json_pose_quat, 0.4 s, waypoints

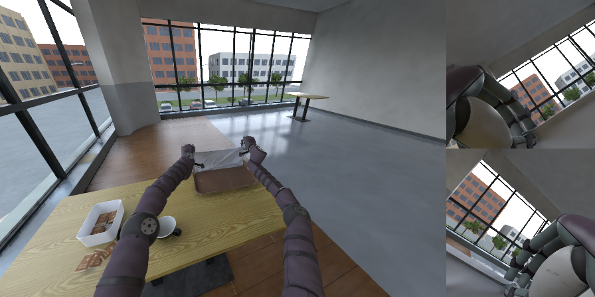R 921 -494 194, 76 -13 -63, 63 -11 77, 0, tips 15 29 139, 22 42 141, 4 39 139, -12 42 136, -28 44 121. L 944 -137 194, 81 -23 -54, -52 15 -84, 0, tips 15 -33 140, 22 -45 142, 4 -41 140, -13 -42 136, -27 -45 121. Camera 61 -33 677, 83 -30 -47, -34 -94 0
{"right": {"position": [0.921, -0.494, 0.194], "rotation": [0.327, 0.691, 0.583, 0.275], "gripper": 0.000, "thumb": [0.015, 0.029, 0.139], "index": [0.022, 0.042, 0.141], "middle": [0.004, 0.039, 0.139], "ring": [-0.012, 0.042, 0.136], "little": [-0.028, 0.044, 0.121]}, "left": {"position": [0.944, -0.137, 0.194], "rotation": [0.289, -0.528, 0.700, -0.385], "gripper": 0.000, "thumb": [0.015, -0.033, 0.140], "index": [0.022, -0.045, 0.142], "middle": [0.004, -0.041, 0.140], "ring": [-0.013, -0.042, 0.136], "little": [-0.027, -0.045, 0.121]}}

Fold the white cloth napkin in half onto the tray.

{"right": {"position": [0.861, -0.493, 0.138], "rotation": [0.259, 0.709, 0.616, 0.225], "thumb": [0.016, 0.041, 0.136], "index": [0.020, 0.033, 0.137], "middle": [0.004, 0.037, 0.138]}, "left": {"position": [0.885, -0.132, 0.137], "rotation": [0.238, -0.575, 0.723, -0.298], "thumb": [0.016, -0.052, 0.134], "index": [0.019, -0.033, 0.136], "middle": [0.005, -0.038, 0.138], "ring": [-0.013, -0.043, 0.136]}}
